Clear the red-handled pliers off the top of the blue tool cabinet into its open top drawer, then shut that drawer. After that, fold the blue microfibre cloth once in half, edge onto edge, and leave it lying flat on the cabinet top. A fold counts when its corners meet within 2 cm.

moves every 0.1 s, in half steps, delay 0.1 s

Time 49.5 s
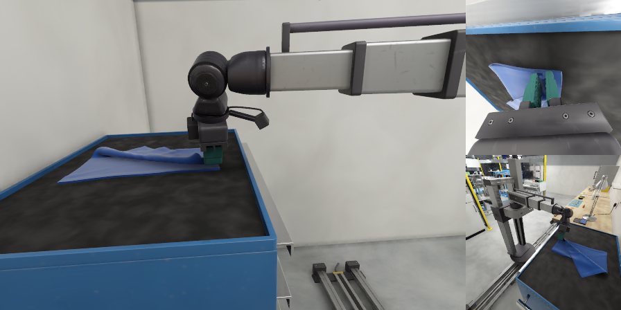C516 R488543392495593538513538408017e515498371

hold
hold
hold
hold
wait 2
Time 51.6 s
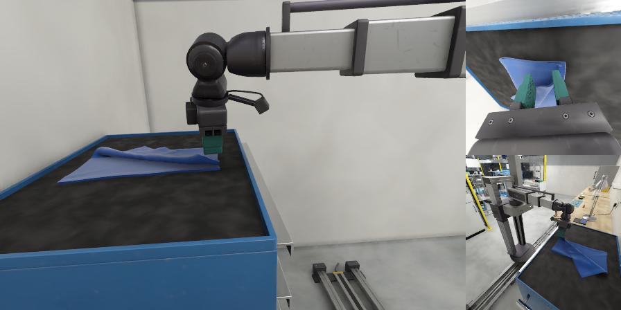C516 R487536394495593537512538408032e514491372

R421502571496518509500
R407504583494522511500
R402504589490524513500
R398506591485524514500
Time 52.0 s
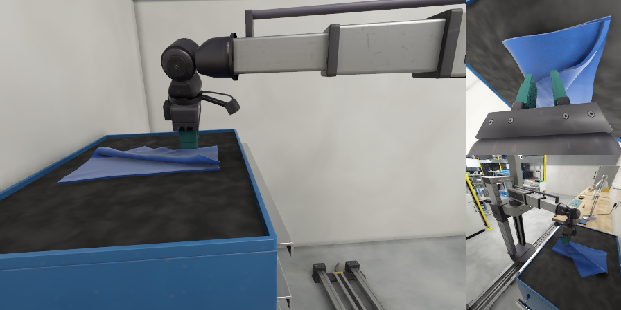C516 R472537407494594535498535406028e502491383

R400508592481524515500
R400510592475522516500
R401510591468522519500
R404506587464522518500
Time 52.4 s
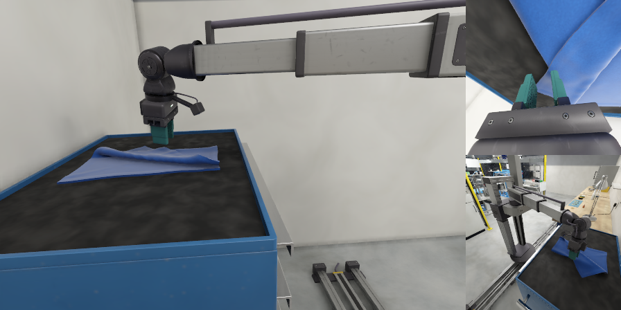C516 R452538425490597522480519404028e483491404

R420502572465518516500
R442500554470512513500
R468500529484506508500
hold
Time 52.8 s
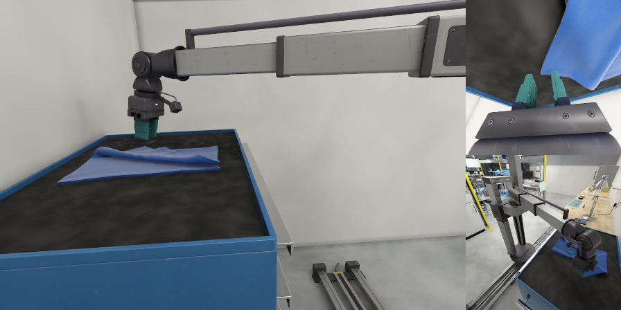C516 R437539439482598502468496405028e470491427

R498498499499500502500
hold
hold
hold
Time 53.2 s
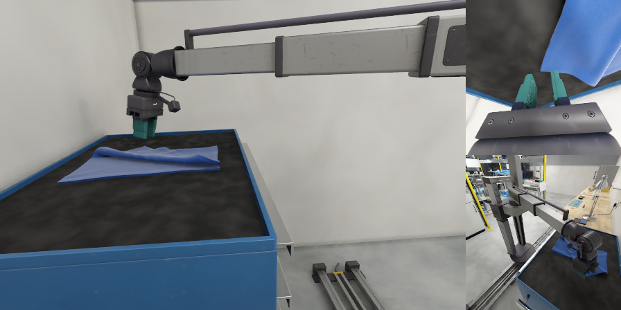C516 R436539439481598500468494406028e469491429

R500502500
hold
R500504500
R500506500
R500508500
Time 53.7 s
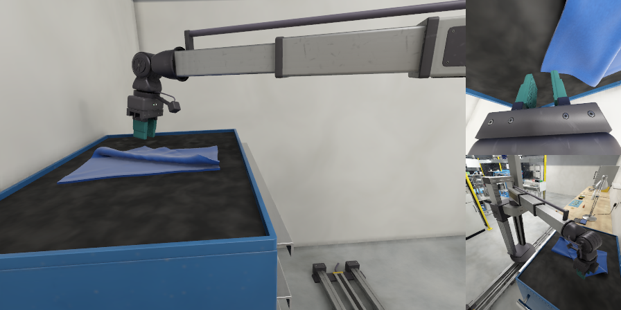C516 R436539439481598501468494405028e469491429

R500508500
R500508500
R500508500
R500510500
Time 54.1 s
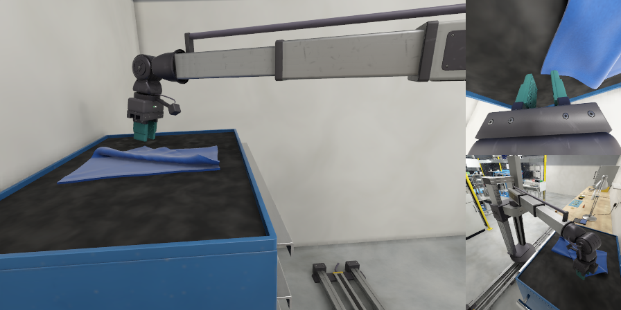C516 R436541439481598501468494405028e469493429

R500510500
R500512500
R500510500
R500510500
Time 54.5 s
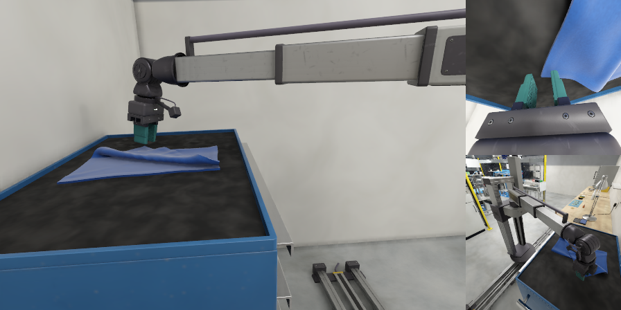C516 R436543439481598501468494405028e469495429

R500510500
R500510500
R500510500
R500508500
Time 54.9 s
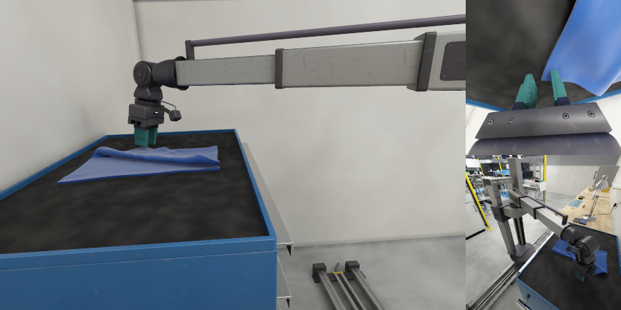C516 R436545439481598501468494405028e469497429

R500508500
R500506500
R500506500
R500500500
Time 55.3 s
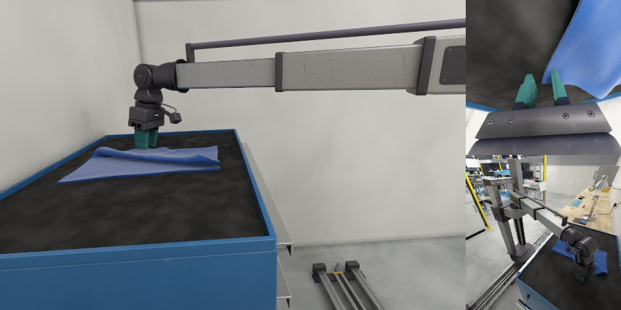C516 R436546439481598500468494405028e469498429

hold
hold
hold
hold
R500502500500500500493
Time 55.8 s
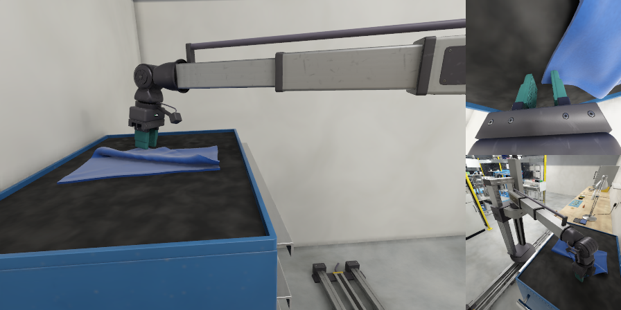C516 R436546439481598500468494406028e469498429

R500500500
hold
hold
R499502502500500500493
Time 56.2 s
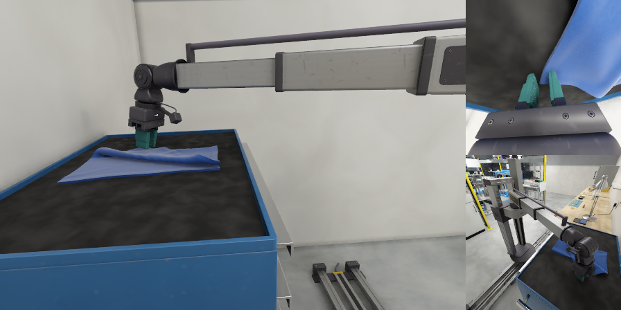C516 R436546439481598500468494406021e469498429

R498500499
R497500498502500501493
R496500495
R498502493
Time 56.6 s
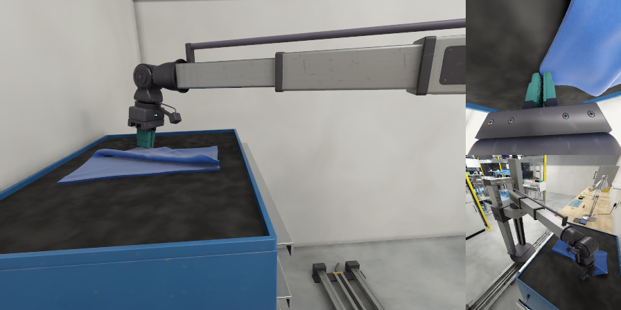C516 R436546438481598500468494406005e469498429

R496502492500500500495
R494502491
R494502491
R494502491
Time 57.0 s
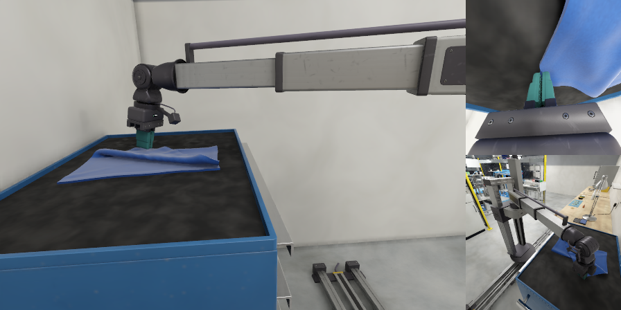C516 R436546437481598500468494406002e468499428

R496502492
hold
hold
R497502498503500500500
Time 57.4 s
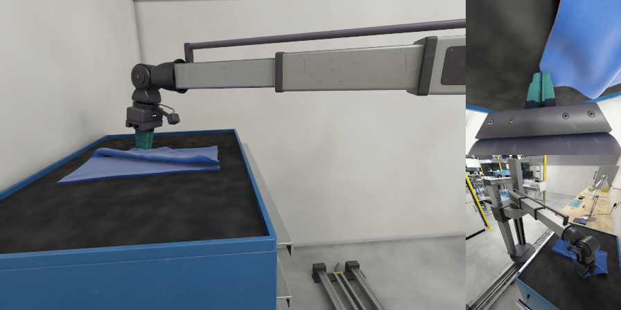C516 R436546436481598500468494406002e468499427

R497502498515500494500
R495500496527502491500
R495498494535504487500
R495494494537504488500
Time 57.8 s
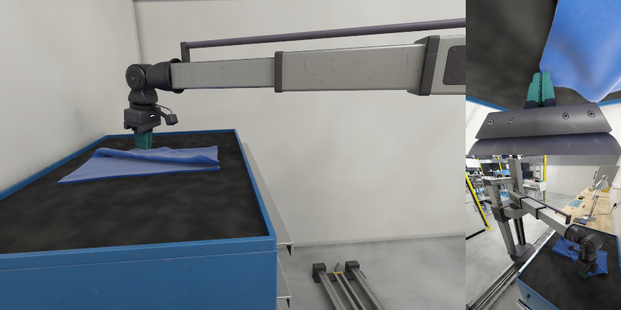C516 R435546436485598512467507406002e466498423

R494490491540502487500
R496484489538502489500
R495476486538502489500
R495470484540500490500
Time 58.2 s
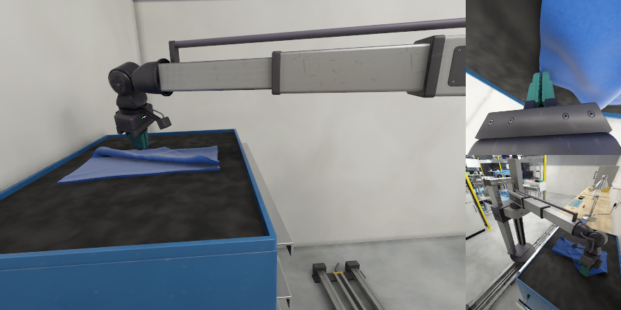C516 R434543434494591540467536413002e461499408

R493468480540500490500
R492466471540500490500
R488460463539498492500
R485456454539496492500
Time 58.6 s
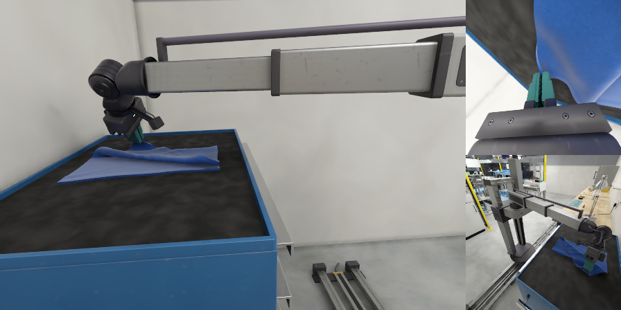C516 R433537429499578563470560425002e458498393

R482456444538494493500
R478458436535492497500
R476464429528490499500
R476470426523490500500
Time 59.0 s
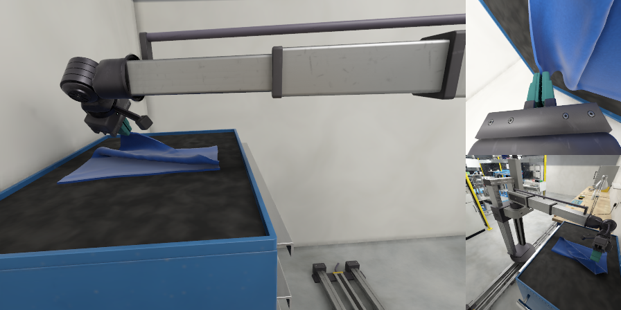C516 R429529416497562579476576440002e455498375

R475484423512488501500
R475496421503486502500
R473508419495486504500
R473514419489486504500
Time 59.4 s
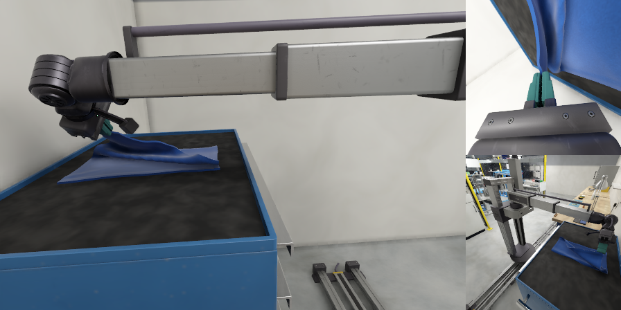C516 R424527403491558581479578441002e454498364

R473518419486484505500
R473520419484482505500
R475522421481482505500
R476524426479484504500
